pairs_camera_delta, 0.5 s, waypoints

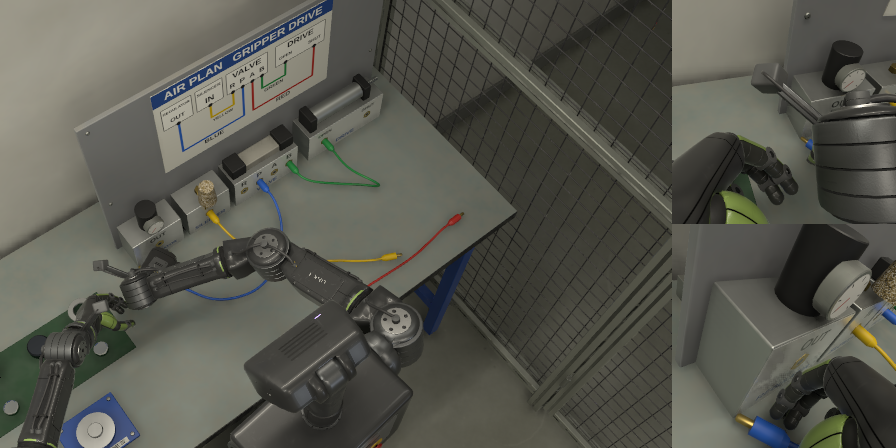R -425 114 2007, -23 34 91, 40 -82 41, 28, tips 15 25 124, 24 69 125, 6 68 126, -10 41 66, -21 39 60. L -451 195 1837, 56 18 81, 54 65 -53, 30, tips 15 -24 124, 24 -69 125, 6 -69 125, -10 -40 66, -21 -39 60. Base. Camera 1856, 6 -48 -88

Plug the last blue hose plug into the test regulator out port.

R: position x=+0 y=-1 z=+3 rotation rx=+0.4 ry=+0.5 rz=+0.3 grip=-28 thumb thumb_x=+1 thumb_y=+22 thumb_z=-5 index index_x=-1 index_y=-13 index_z=-2 middle middle_x=+0 middle_y=-12 middle_z=-3 ring ring_x=+0 ring_y=+0 ring_z=-4 little little_x=+1 little_y=+0 little_z=-3 | L: position x=-1 y=+0 z=+1 rotation rx=-0.1 ry=-0.1 rz=+0.0 thumb thumb_x=+0 thumb_y=+1 thumb_z=+0 middle middle_x=+0 middle_y=-1 middle_z=+0 ring ring_x=+0 ring_y=+0 ring_z=+0 little little_x=+1 little_y=+0 little_z=-1 | base forward=+0 left=+0 turn_left=+0.0
